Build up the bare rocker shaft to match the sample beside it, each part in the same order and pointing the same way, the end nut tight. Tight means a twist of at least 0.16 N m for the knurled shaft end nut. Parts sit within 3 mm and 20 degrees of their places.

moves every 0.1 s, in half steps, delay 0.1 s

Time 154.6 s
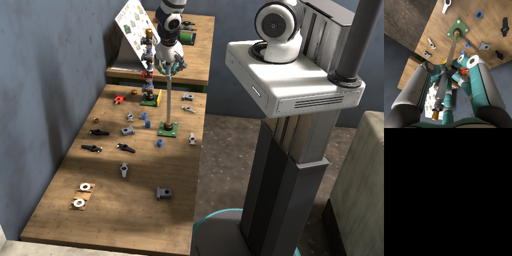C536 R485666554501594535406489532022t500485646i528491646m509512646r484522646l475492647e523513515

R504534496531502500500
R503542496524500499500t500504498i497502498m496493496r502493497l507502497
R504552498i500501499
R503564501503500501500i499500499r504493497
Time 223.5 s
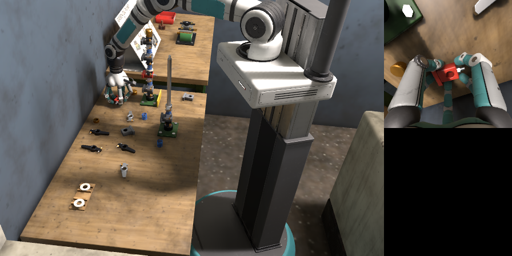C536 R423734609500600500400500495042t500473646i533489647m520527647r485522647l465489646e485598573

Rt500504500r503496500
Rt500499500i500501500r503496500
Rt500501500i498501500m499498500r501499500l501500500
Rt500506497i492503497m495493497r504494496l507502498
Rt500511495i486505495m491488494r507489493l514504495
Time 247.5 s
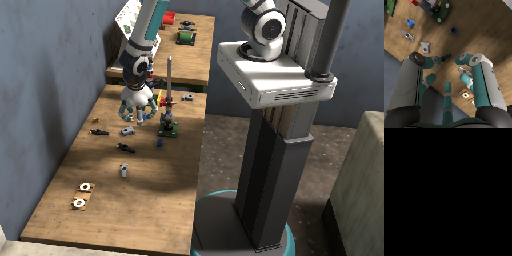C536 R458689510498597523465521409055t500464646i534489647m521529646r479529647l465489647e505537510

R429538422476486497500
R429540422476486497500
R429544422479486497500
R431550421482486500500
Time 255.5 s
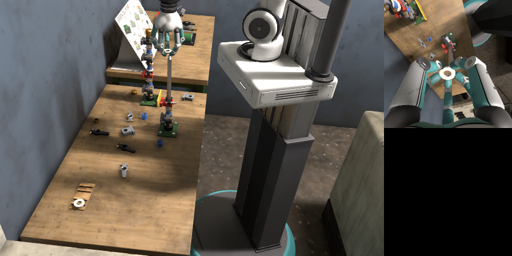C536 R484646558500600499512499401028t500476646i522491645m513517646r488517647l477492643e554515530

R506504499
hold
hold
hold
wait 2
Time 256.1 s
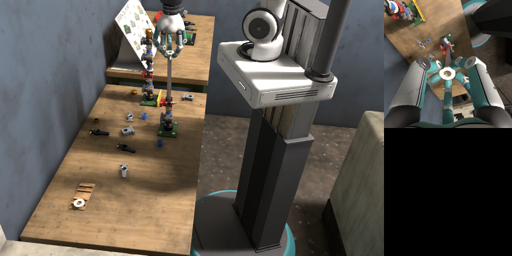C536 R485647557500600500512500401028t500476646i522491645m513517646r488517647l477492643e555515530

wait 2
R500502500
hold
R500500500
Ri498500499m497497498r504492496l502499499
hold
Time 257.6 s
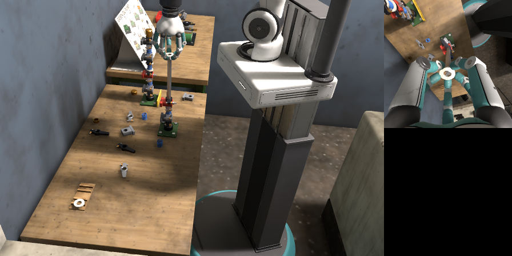C536 R485649557500600500512500401028t500476646i521491644m512517646r487517647l477492642e553515531

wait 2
R502504499
R504508498
R504510500t499510496l504501499
R503508501
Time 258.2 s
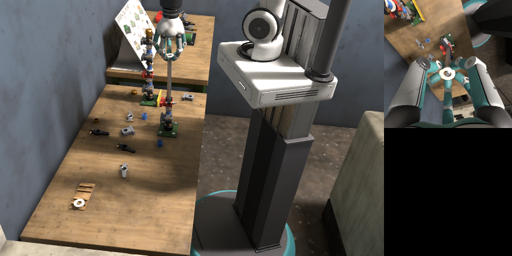C536 R485650557500600500512500401028t500476646i521491644m512517646r487517647l477492642e552515531

R500508500
R500510500
R503512501
R503512501
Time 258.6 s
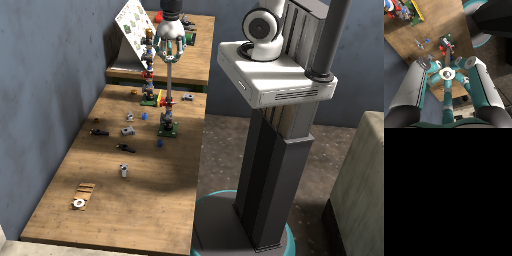C536 R486652557500600500512500401028t500476646i521491644m512517646r487517647l477492643e551515532

R501510502t499510496i497500499m497495498l505502498
R501508502
hold
hold
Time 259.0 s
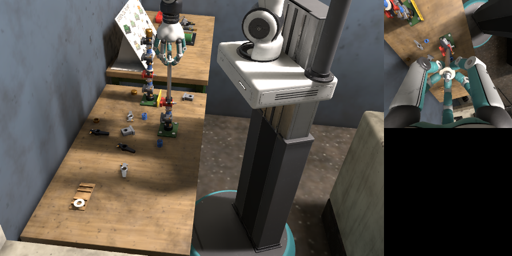C536 R486655557500600500512500401028t500476647i521491644m513517646r487517647l477492643e548516532

hold
R501506502t499508496i498500499m497496498r505491496l503500499
R499510503t499506497i500499500m498499499r503493497l500499500
R499512503i501499500m499499499r503494497
R499512503t500505498i502499501r503494497l499499500
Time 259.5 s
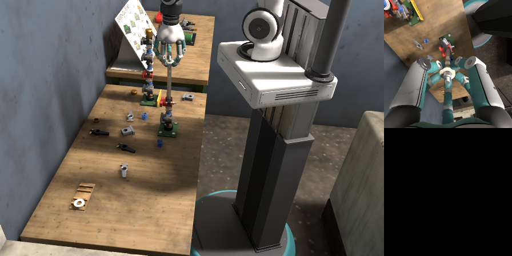C536 R486656557500600500512500401028t500476647i521491644m513518646r487517647l477492643e547516533

Rr502494497
R501500502i500502500l496499502
R501494502t500504498
R499492503i500502500
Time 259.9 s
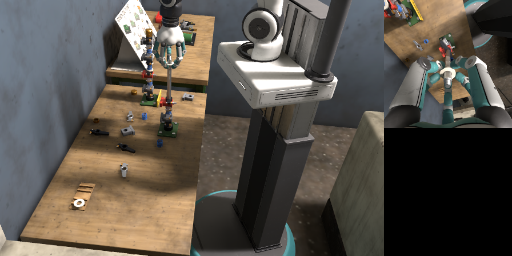C536 R485657557500600500512500401029t500477646i523490645m513519646r487518647l476491644e546516534

R499490503r503494497
R499490503
R499490503t500505498m498497499r503493497
R501490502
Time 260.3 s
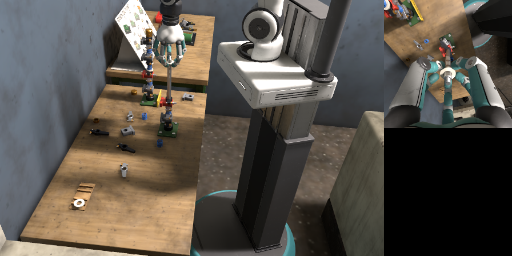C536 R485656557500600500512500401029t500477646i523492645m514519646r487518647l473491645e547516533

R501490502i499500499l500500499
R501492502t500504498
hold
hold
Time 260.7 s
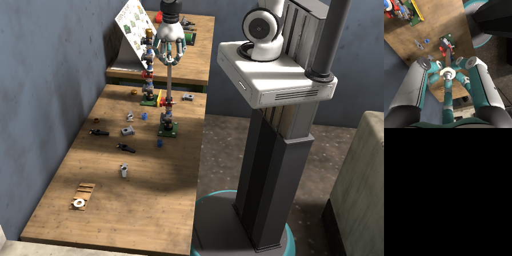C536 R485654557500600500512500401029t500477646i522492644m513519647r487518647l473491644e549515532

R498502501
R498504501
R501506502i501501500
R501508502
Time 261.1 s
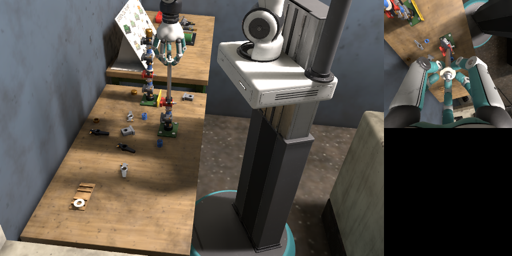C536 R485654557500600500512500401029t500477646i523492644m514519647r487518647l473491644e548516533

R500510500
R500510500
R501508502
R501508502
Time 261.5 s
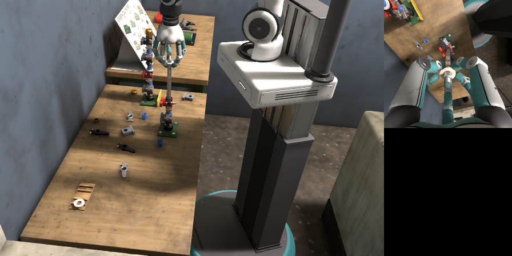C536 R485656557500600500512500401029t500476646i523493644m514518647r487518647l473491644e546516533

R501510502
R501512502
R501510502
R499508503
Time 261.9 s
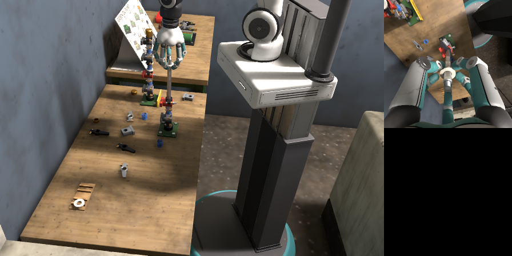C536 R485659557500600500512500401029t500477646i523493644m513518647r487518647l473491644e544516534

hold
hold
R501500502
hold
hold
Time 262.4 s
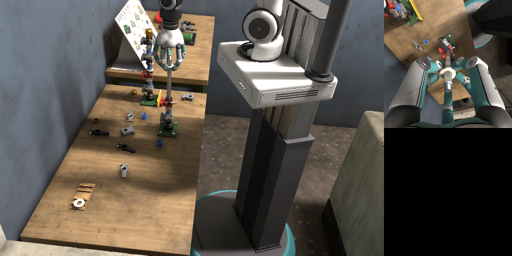C536 R485660557500600500512500401029t500477646i523493644m514518647r487518647l473491644e543517535

R498502501497500486500
R498506501494500471500
R496510502494500467500
R496512502494500467500
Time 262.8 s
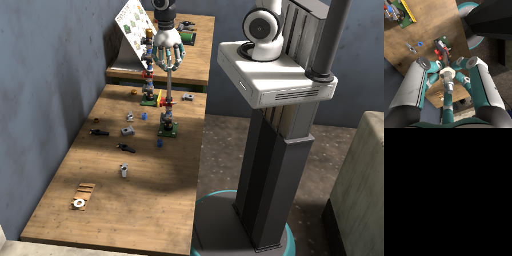C536 R485661557513599497512496401029t500476646i523493644m513518647r487518647l473491644e538518536

R498522501492500466500
R498532501492500466500i499499500m497497498r504495497
R497536504493500468500
R496536502493500468500t500503499i499500500r503497498
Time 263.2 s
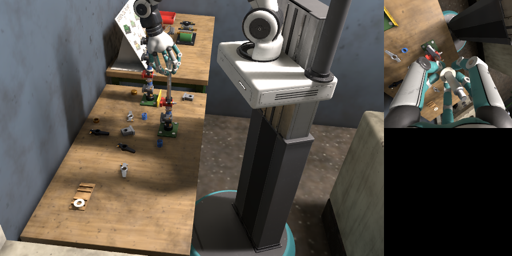C536 R485666557538592492510488401025t500478645i523493644m513518646r489514645l473491644e521525541

R496534502494500467500m497496497r501499499
R496534502494500470500m497496498r501499500l501501500
R504490500500500509500t500501500i499500500r501499500
hold
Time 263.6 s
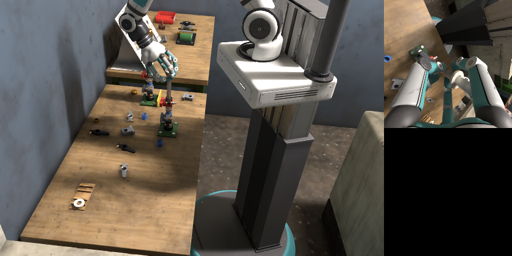C536 R485673557556582488507481402019t500480645i522493644m510515644r491512644l473491644e504538546

Rm499498499
Rt500501500i499501500m500497499r501499499
Rl501500500
R498500501r501498499
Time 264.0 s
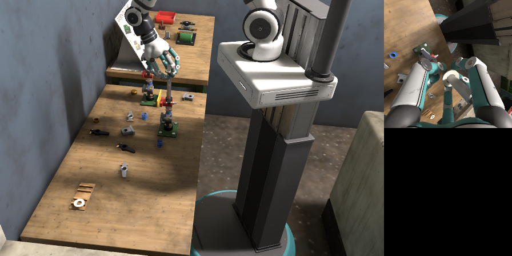C536 R485670557549587490508484402018t500481645i522493644m510514644r491512644l474492644e511532545

Ri499500500m499498499
Rt500501500r501498500
hold
Ri499500500
Rm498497499l501500500
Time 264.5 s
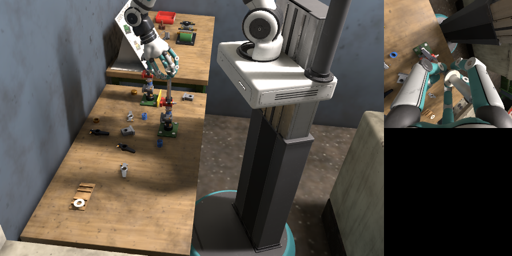C536 R485670557549587490508484402016t500482645i521493644m510514645r492512644l475492644e510532545

Rr501498499
Rt500501500
R497512504500500491500
R492528506500500482500t500500501m499499500r500499500l499500501
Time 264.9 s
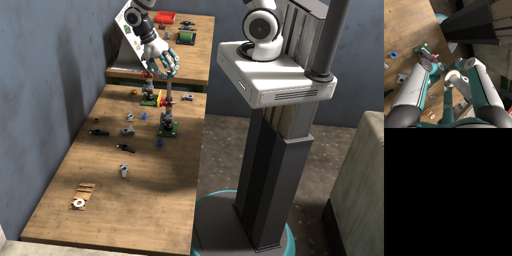C536 R485670557549587490508484402016t500483645i520493644m510514645r492511644l476492644e510532545

R494538505499500485500t500498500i502500500m500500501r500500501l498500501
R497538504t500494501i501500502m504505501r494507502l503501502
R504542503499500498500t500495501m504504501r494508502
R504482500501500502500m504503500
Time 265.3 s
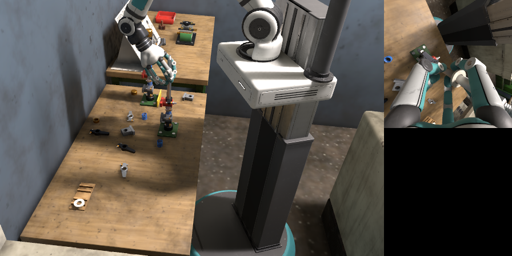C536 R484677557557582489506483402020t500481645i521493645m511516646r491513645l475492645e501540547

R504464498501500502500t500499501m501501501r498502501
hold
R502500499m499499500
hold
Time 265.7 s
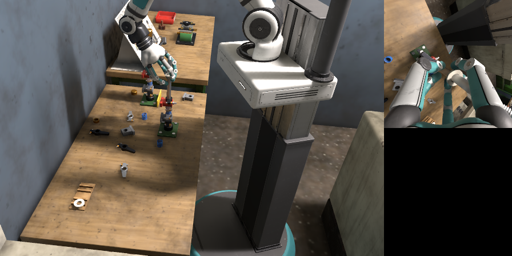C536 R484675557556582489506483402030t500477647i522493646m514519647r486519647l478493646e503539547

Rr501500500
R504508500
R504520500499498498500m499499499
R504536500
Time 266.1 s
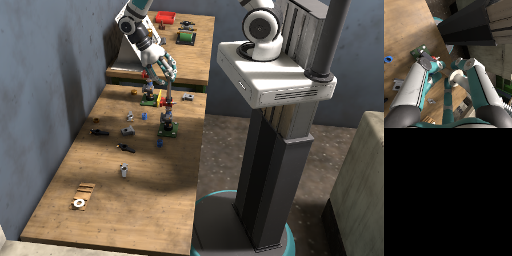C536 R484676557556582489506483402029t500477647i522493647m514519647r487519647l478493646e502539547

R504548500
R504548500
R503540501
R501530502
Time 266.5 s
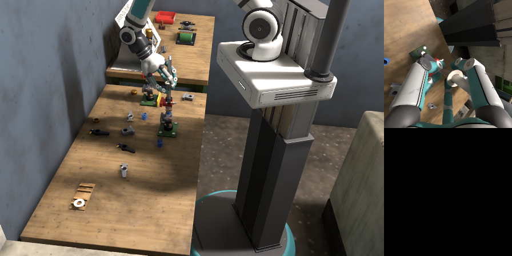C536 R485685557558581489507482402029t500477647i522493646m513518646r487519647l478493646e497546548

R500520500t500499500i501499500m501501500r499501500l499500500
Rt500495500i505498500m503504500r497504500l496499500
R502498499t500492500i508497500m505507500r495506500l492498500
Rt500491500i509497500m505507500r494507500l491497500
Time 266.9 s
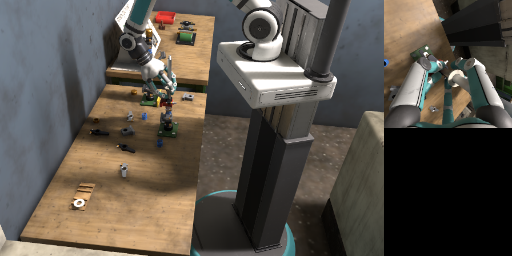C536 R484690557557581489507482402032t500476647i523492646m514519646r486520647l477493646e494549549

R502500499
hold
hold
Rm501501500
